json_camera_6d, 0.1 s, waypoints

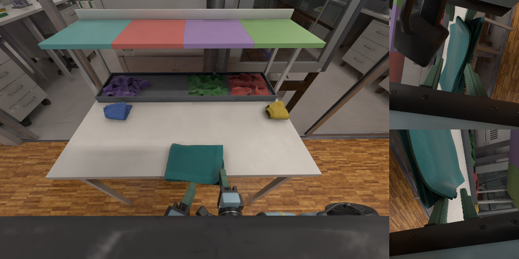R 100 167 503, -1 -61 79, 0 -79 -61, 24. L -7 204 470, 38 -61 69, 0 75 66, 40. Base. Head 0 52. Camera 1337, 0 -62 -78
{"right": {"position": [0.100, 0.167, 0.503], "rotation": [-1.000, 0.002, -0.006, 0.002, -0.793, -0.610], "gripper": 0.024}, "left": {"position": [-0.007, 0.204, 0.470], "rotation": [0.926, 0.251, -0.282, -0.001, 0.750, 0.662], "gripper": 0.040}, "base": [0.000, 0.000, 0.000], "head": [-0.001, 0.899]}

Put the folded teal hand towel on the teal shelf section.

{"right": {"position": [0.100, 0.167, 0.503], "rotation": [-1.000, 0.009, 0.000, -0.007, -0.786, -0.618], "gripper": 0.027}, "left": {"position": [-0.006, 0.204, 0.470], "rotation": [0.925, 0.251, -0.284, -0.001, 0.750, 0.661], "gripper": 0.040}, "base": [0.000, 0.000, 0.000], "head": [-0.001, 0.898]}
